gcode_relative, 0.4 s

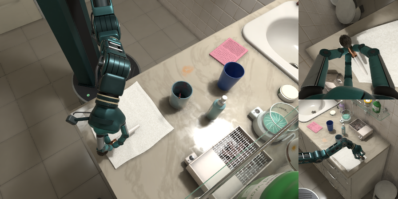R 317 -664 63, 8 -37 -93, 21 91 -35, 12, tips 0 -9 149, 19 11 154, -10 6 150. Camera 448 -810 670, -7 47 -88, 98 18 2

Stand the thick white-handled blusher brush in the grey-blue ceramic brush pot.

G91 G1 X59.6 Y40.7 Z61.2 A-15.6 B9.2 C10.3 S0.0
M100 (thumb) 0.0 3.9 -1.9
M100 (index) -4.9 -2.9 -2.8
M100 (middle) 5.1 -3.0 -3.0
